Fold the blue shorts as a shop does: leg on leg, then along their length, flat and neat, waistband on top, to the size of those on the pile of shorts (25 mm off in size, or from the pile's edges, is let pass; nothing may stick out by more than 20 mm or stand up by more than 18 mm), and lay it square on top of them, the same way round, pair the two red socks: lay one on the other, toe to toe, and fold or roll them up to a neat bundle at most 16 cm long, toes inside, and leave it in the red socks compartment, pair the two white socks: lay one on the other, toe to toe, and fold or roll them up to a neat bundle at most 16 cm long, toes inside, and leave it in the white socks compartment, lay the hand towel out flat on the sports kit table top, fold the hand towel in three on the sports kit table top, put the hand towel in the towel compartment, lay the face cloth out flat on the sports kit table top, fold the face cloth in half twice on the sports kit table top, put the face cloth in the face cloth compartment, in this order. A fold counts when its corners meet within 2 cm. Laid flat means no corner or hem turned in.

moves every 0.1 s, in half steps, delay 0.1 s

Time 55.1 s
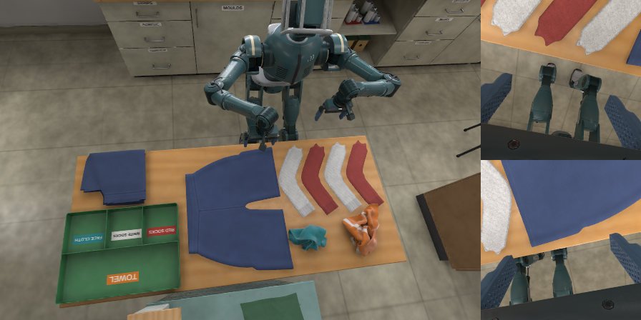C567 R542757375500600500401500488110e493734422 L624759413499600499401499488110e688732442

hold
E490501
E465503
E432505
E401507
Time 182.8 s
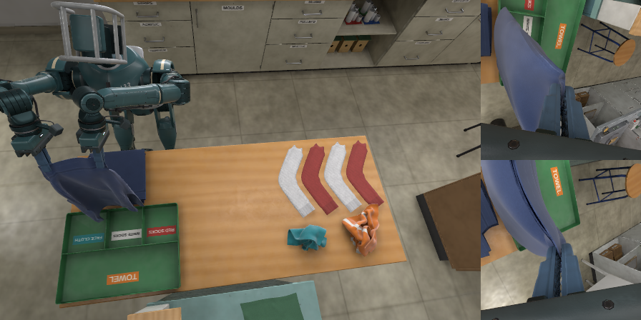C567 R368703320506584446510446417004e314699384 L407702324494583444510445417004e461696394

hold
hold
hold
hold
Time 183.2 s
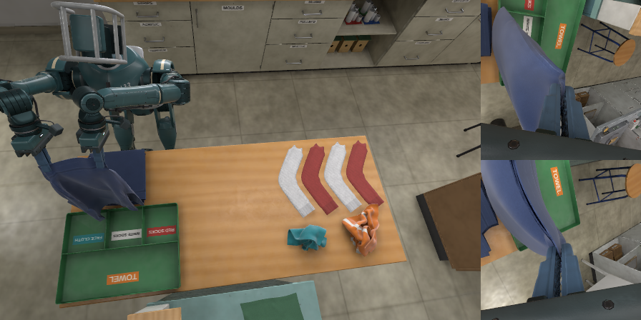C567 R368702320506584446510446417004e314699384 L407702324494583444510445417004e461696394

hold
hold
hold
hold
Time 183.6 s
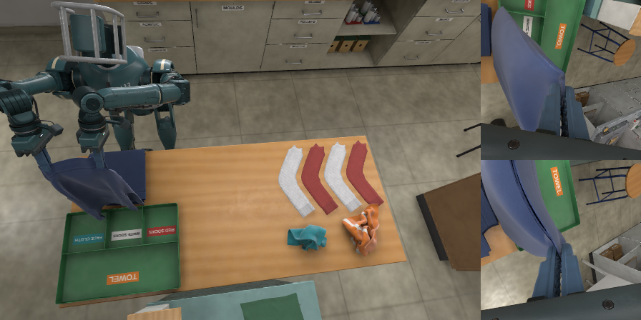C567 R368702320506584446510446417004e314699384 L407702324494583444510445417004e461696394

hold
hold
hold
hold
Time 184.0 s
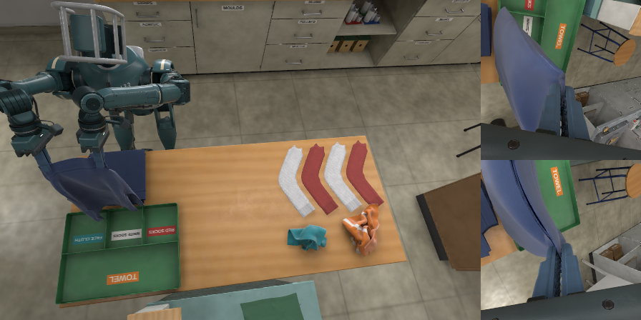C567 R368702320506584446510446417004e314699384 L407702324494583444510445417004e461696394

hold
hold
hold
hold
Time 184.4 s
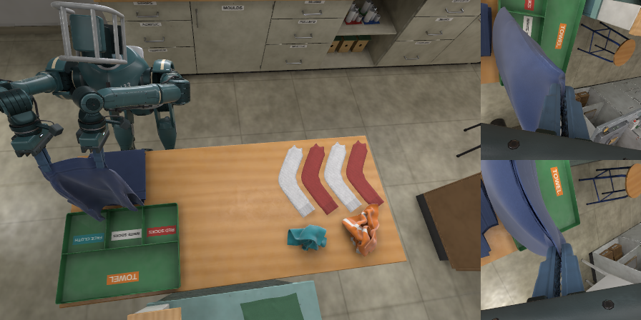C567 R368702320506584446510446417004e314699384 L407702324494583444510445417004e461696394

hold
hold
hold
hold
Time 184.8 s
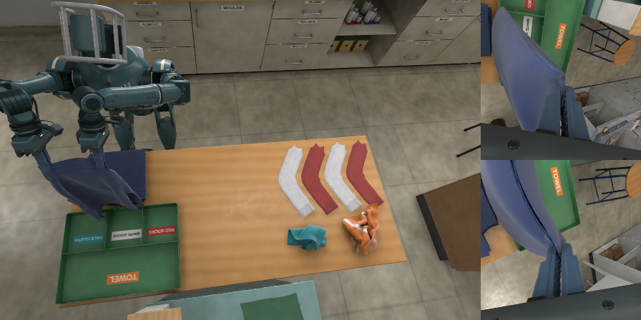C567 R368702320506584446510446417004e314699384 L407702324494583444510445417004e461696394

hold
hold
hold
hold
hold
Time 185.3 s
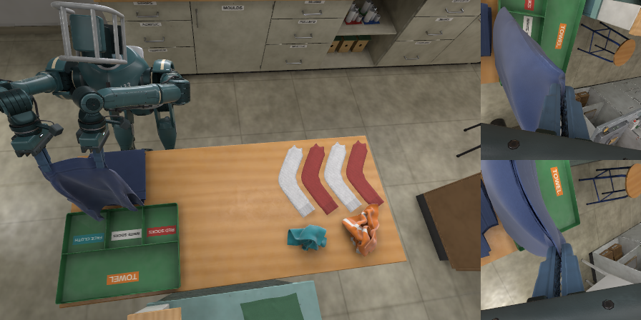C567 R368702320506584446510446417004e314699384 L407702324494583444510445417004e461696394

hold
hold
hold
hold
R492506504 L492506506
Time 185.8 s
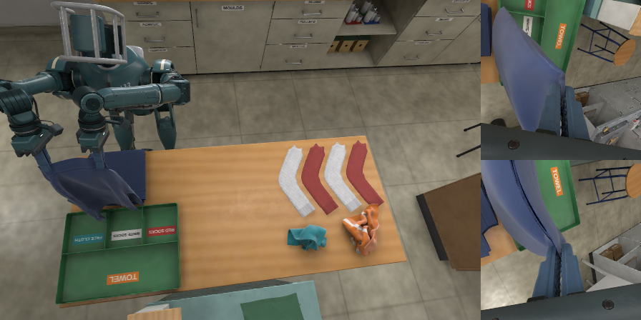C567 R368702320506584446510446417004e314699384 L407702324494583444510445417004e461696394

R486512510502500500500 L486516512502500500500
R478520516504500500500 L480524518
R476522518504500500500 L480528522504500500500
R480522522504500500500 L482528524
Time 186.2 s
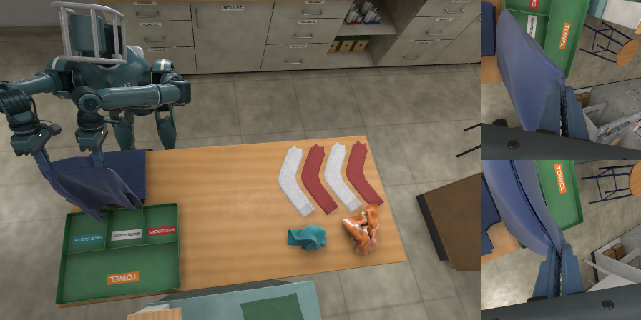C567 R365706322506585447510447416004e310700383 L404706326494583445510446416004e462696393

R484522528504500500500 L486526524504498502500
R488522532504500500500 L490524528506500502500
R492522534504500500500 L494524532506500500500
R494522534506500500500e478498510 L494524536504500500500
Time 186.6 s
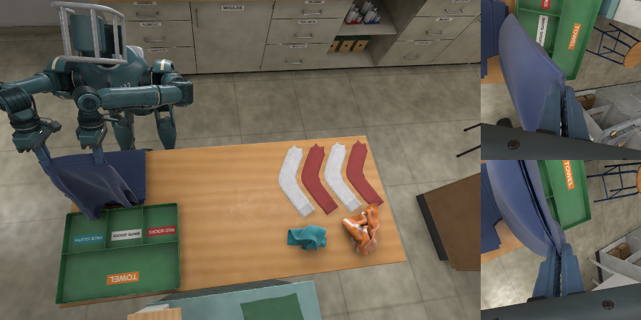C567 R362711328506586449510449415004e303702384 L401711332494585448510449415004e464697393

R494520534506500500500e478490518 L494524538504500500500
R492518536506500500500 L494522538506500500500
R492520538 L494518538506500500500
R492520538506500502500 L494518538506500502500
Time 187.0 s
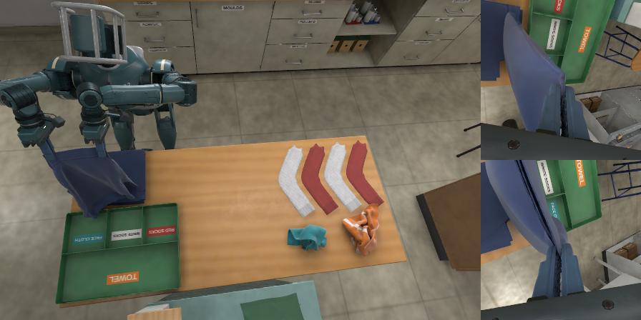C567 R360715335506588453511452413004e297702387 L400716340494587451511452413004e467698394

R494520538506500502500e484494514 L494518538
R496516538506500500500e482486522 L496518538506500500500
R496516540506500500500e484488518 L496516538506500500500
R498514540506500500500e488494512 L496514538506500500500
